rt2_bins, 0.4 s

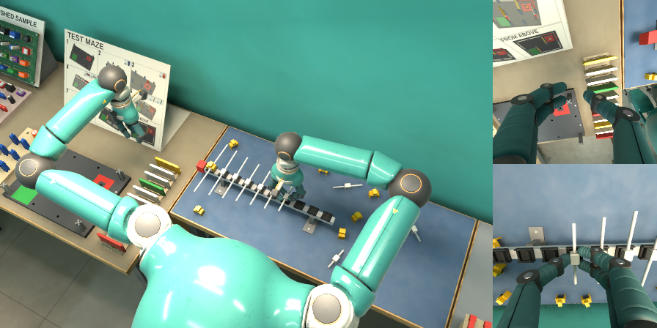R 407 10 89, -1 1 -100, -1 100 1, 8, tips 0 -14 146, 12 12 146, -12 12 146. L 362 486 169, 0 1 -100, -28 -96 -1, 24, tips 0 21 145, 12 -20 146, -12 -20 147. Base. Camera -244 -263 1262, 49 30 -82, 45 -89 -5

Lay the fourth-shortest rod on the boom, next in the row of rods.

0 128 128 126 128 128 128 231 128 119 131 128 135 130 128 135 130 128 128 128 128 128 128 205 128 128 128 128 128 128 128 128 128 128 128 128
